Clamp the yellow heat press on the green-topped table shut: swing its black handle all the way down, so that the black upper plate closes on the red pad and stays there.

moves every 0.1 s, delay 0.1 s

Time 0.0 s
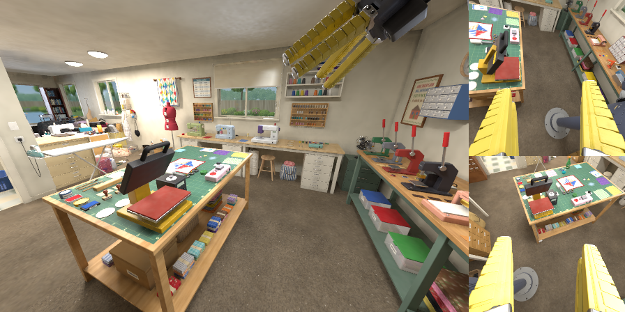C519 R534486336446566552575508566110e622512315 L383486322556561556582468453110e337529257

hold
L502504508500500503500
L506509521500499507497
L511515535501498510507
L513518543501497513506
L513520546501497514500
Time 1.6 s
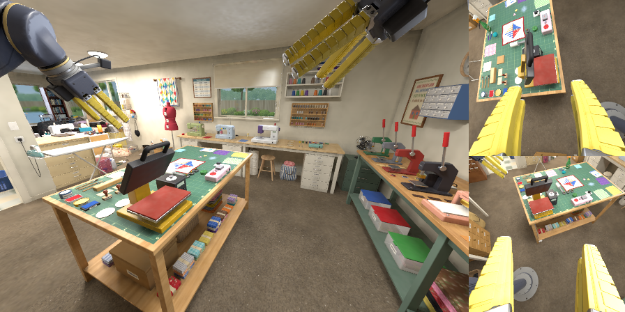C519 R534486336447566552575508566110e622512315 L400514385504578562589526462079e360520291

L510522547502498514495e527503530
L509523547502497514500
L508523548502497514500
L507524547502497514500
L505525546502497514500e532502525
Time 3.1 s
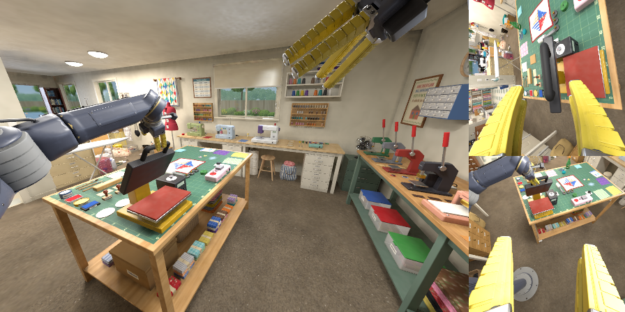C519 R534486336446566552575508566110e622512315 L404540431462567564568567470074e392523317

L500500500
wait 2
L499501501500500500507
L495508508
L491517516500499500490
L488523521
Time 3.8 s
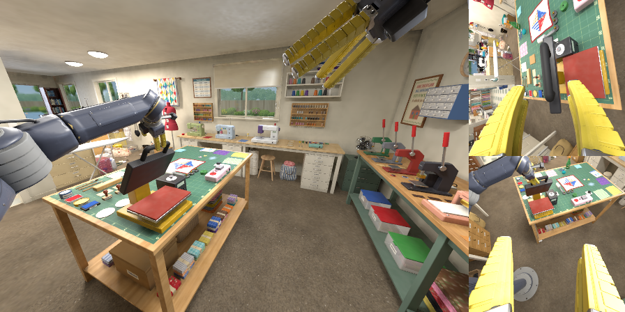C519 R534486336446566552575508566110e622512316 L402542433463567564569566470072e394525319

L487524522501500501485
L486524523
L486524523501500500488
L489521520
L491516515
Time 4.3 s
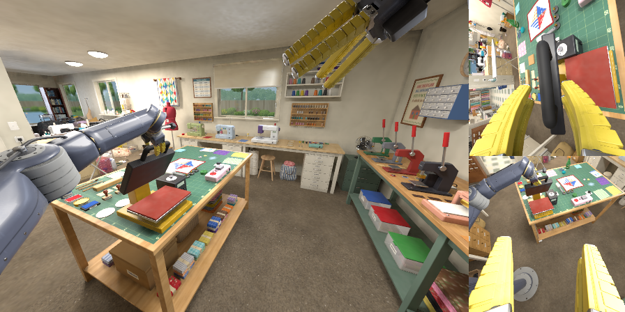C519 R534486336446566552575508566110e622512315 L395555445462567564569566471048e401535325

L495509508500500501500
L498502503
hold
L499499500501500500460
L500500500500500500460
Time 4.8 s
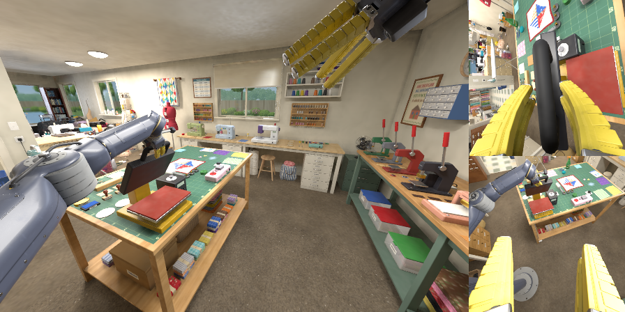C519 R534486336446566552575508566110e622512315 L394558448462567564568567471048e404536326

L500500500500500500460
L501500500
L499500500500500500460
L499500500500500500465
hold
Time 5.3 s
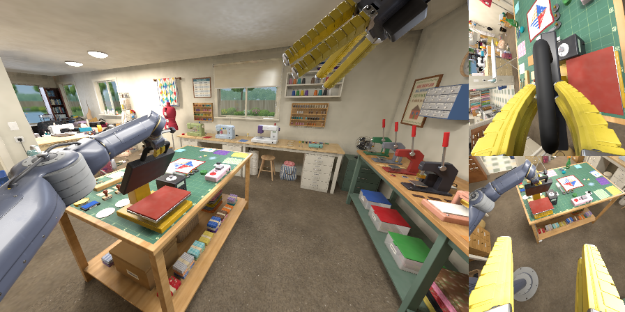C519 R534486336446566552575508566110e622512315 L394558448462567564568567471015e404536326

hold
L500500500
hold
hold
L509508496500500501500
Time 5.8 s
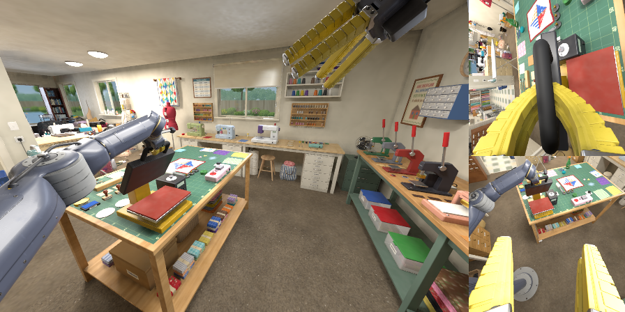C519 R534486336446566552575508566110e622512315 L394558448462567564568567471000e404536326

L519517492501500502500
L529527489501500503500e482505495
L531533488501500503500e487504496
L533539487501501504500e492502497
L532543487501501504500e498500499
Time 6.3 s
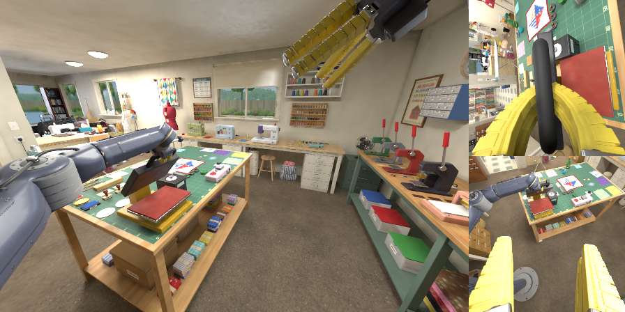C519 R534486336446566552575508566110e622512315 L406571443458563566565571473000e397538324

L531546488501501504500e503502502
L528548489501500504500e508505504
L525550490501500505500e511508506
L522551491501500505500e512514507
L519552492501500504500
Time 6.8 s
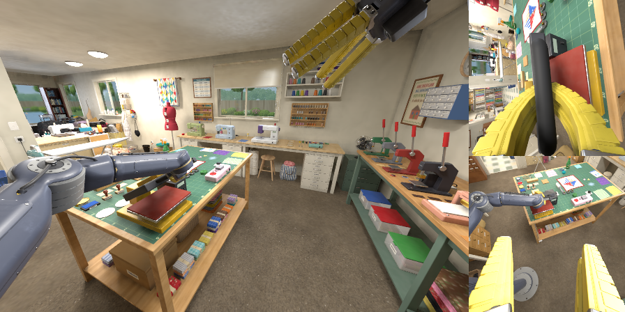C519 R534486336446566552575508566110e622512315 L418594437453557567559577475000e401542326

L516553493502500504500
L513553495502501505500
L510553496501501505500e516526508
L507549497501500504500e518521507
L505544498501500503500e516522506
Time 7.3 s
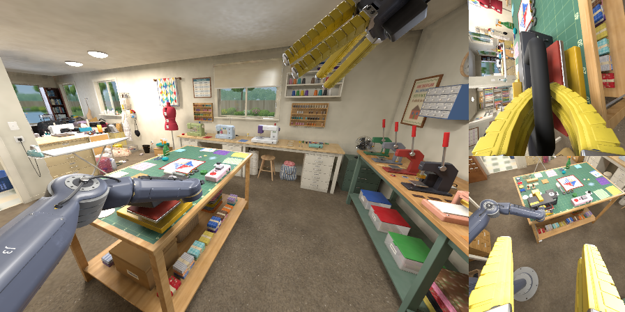C519 R534486336446566552575508566110e622512315 L423620435449552569553582478000e408554330

L503537499501500503500
L502532499501501503500
L501525499
L501518499500500502500
L501509500
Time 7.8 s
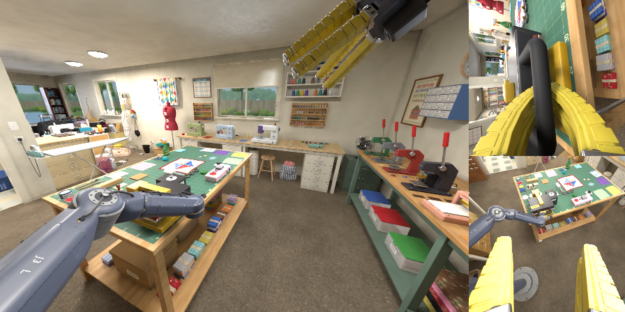C519 R534486336446566552575508566110e622512315 L423635435448549570550584479000e412564332

hold
hold
hold
L502499499500501500540
L502497499500501500540
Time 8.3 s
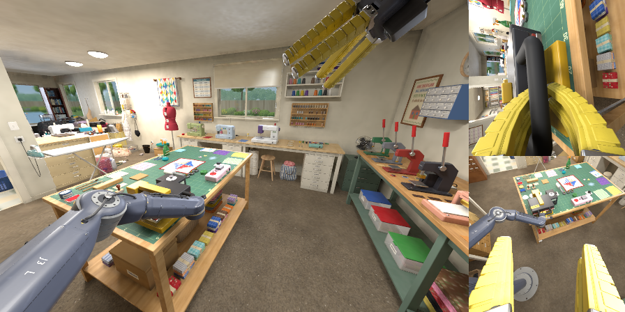C519 R534486336446566552575508566110e622512315 L423635435448549570550584479000e412565331

L503496499500500501540
L503498499500500501540
L503499499500500500540
L500499500500500500540
L499499500500500500533
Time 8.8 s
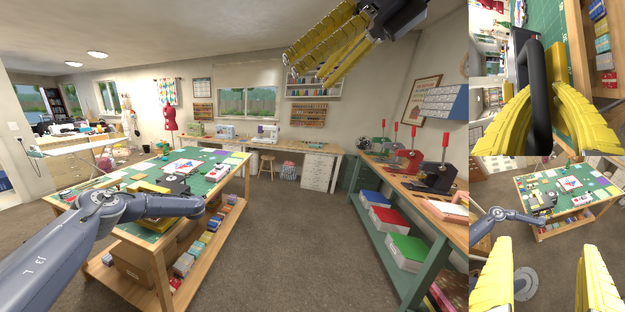C519 R534486336446566552575508566110e622512315 L424635435448549570550584479035e412564332

hold
hold
hold
hold
L501499499
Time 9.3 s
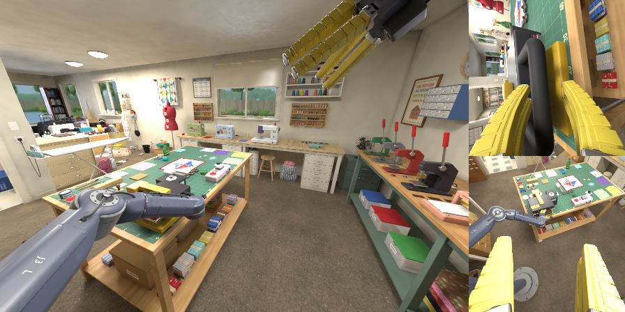C519 R534486336446566552575508566110e622512315 L424635435448549570550584479056e411564332

L507492491
L514484482500500500518
L520477474
L522474471500500500540
L523471469500500500540
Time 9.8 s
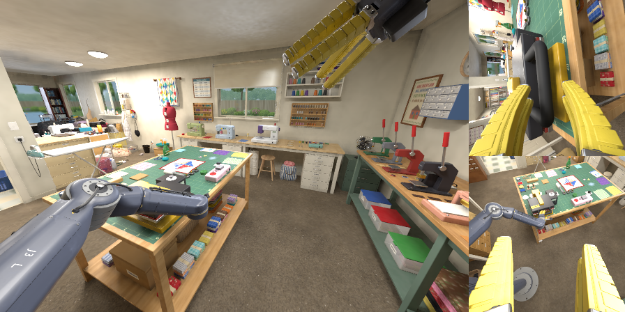C519 R534486336446566552575508566110e622512315 L431626425448549570550584479056e410553331

L522469470500499500540
L520467473500499500540
L517468477499499500536
L513471482
L509477488
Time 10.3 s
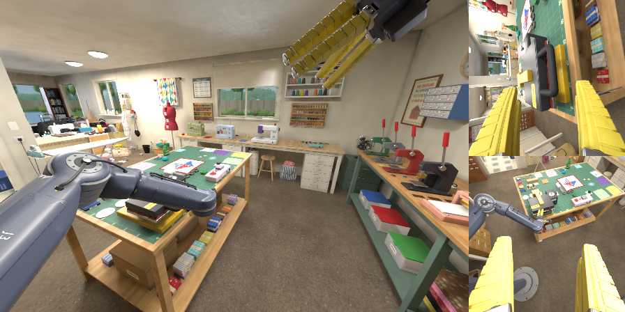C519 R534486336446566552575508566110e622512315 L441610412448549570550584479103e411536328

L505487494
hold
L500499500
hold
hold
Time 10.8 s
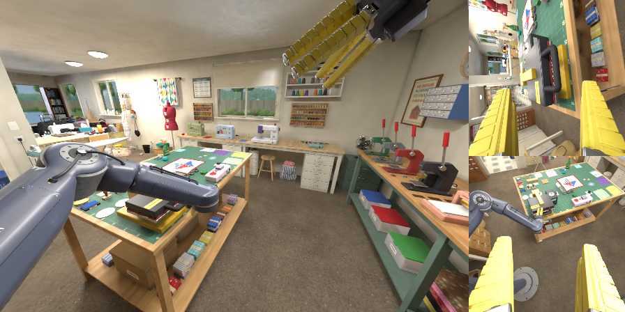C519 R534486336446566552575508566110e622512315 L442606410448549570550584479110e412533328

hold
hold
hold
hold
hold
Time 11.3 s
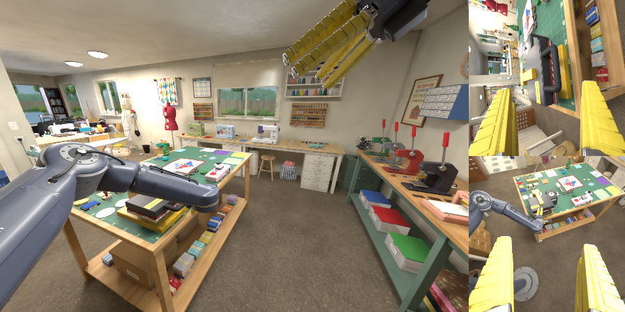C519 R534486336446566552575508566110e622512315 L442606410448549570550584479110e412533328

done
